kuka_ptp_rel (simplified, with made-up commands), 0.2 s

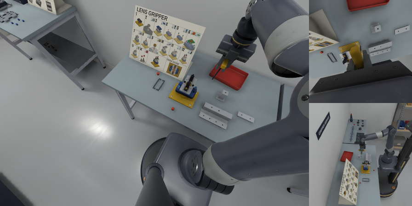R joints -16 17 79 0 84 17, 454 112 226, -1 0 -100, -2 -100 0, 17. Torso joints 457. Base. Head 30 64. Camera -6 185 611, 38 22 -90, 50 -87 0

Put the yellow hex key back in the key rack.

PTP_REL {A1 3.84, A2 0.38, A3 0.95, A4 -0.06, A5 -1.54, A6 -25.39}
GRIP(0.0)
